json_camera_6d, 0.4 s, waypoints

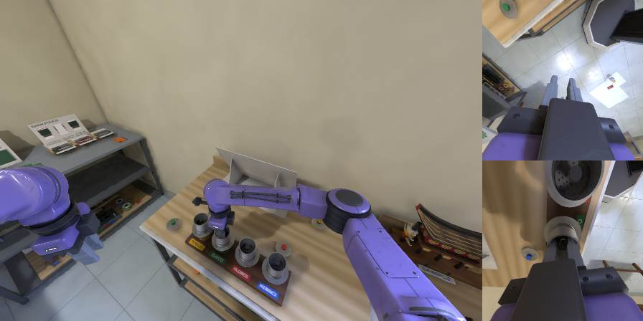R -69 265 615, 0 81 58, -21 57 -80, 21. L -354 219 397, 0 81 58, 32 55 -77, 21. Base. Camera 712, 0 -81 -58
{"right": {"position": [-0.069, 0.265, 0.615], "rotation": [0.978, 0.120, -0.169, -0.207, 0.570, -0.795], "gripper": 0.021}, "left": {"position": [-0.354, 0.219, 0.397], "rotation": [0.948, -0.184, 0.259, 0.317, 0.555, -0.769], "gripper": 0.021}, "base": [0.000, 0.000, 0.000]}

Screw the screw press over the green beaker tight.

{"right": {"position": [-0.069, 0.266, 0.615], "rotation": [0.986, -0.096, 0.136, 0.166, 0.574, -0.801], "gripper": 0.006}, "left": {"position": [-0.353, 0.220, 0.397], "rotation": [0.948, -0.183, 0.259, 0.317, 0.554, -0.770], "gripper": 0.021}, "base": [0.000, 0.000, 0.000]}
